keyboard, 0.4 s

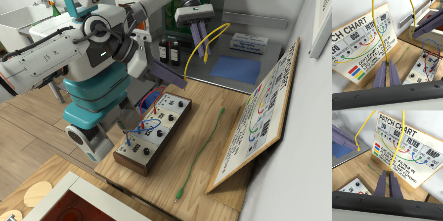R 29 345 479, 76 64 12, 15 0 -99, 10. L 119 344 640, 21 64 -74, -96 0 -28, 10. Base. Camera 657, -3 69 72, 100 4 0

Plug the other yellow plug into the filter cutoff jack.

R> x10 L> x10 B -88 0 0.2
